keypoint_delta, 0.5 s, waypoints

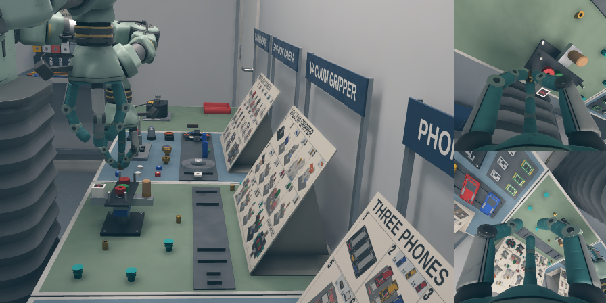R -208 222 820, 0 100 1, -29 -1 96, 29, tips 0 -23 146, 20 11 146, -19 12 147. L -246 385 1173, 0 100 0, 91 0 -42, 7, tips 0 10 146, 12 -6 146, -10 -6 146. Base. Camera 523, 1 28 96, 100 -4 0

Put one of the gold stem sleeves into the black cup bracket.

R500500500501500495499500504t500501500i500500500m501500500 L499514496493499506507499500t500494497i490505494m508503496 B500500500
